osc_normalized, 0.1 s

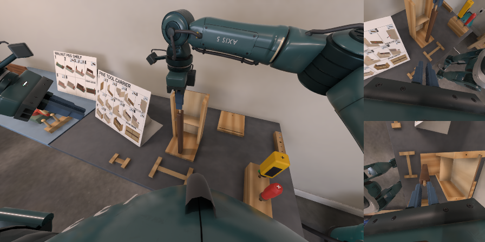R 451 49 324, -1 0 -100, 100 -9 -1, 15. L 341 313 356, 28 -57 -77, -91 -42 -2, 9. Base. Head 6 46. Camera 110 8 591, 69 7 -72, 10 -100 0

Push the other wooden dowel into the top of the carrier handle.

[-0.001, 0.002, -0.004, -0.013, 0.000, 0.001, 1.00, 0.000, 0.000, 0.000, 0.000, 0.000, 0.000, 0.83, 0.000, 0.000, 0.000, 0.000, 0.000]
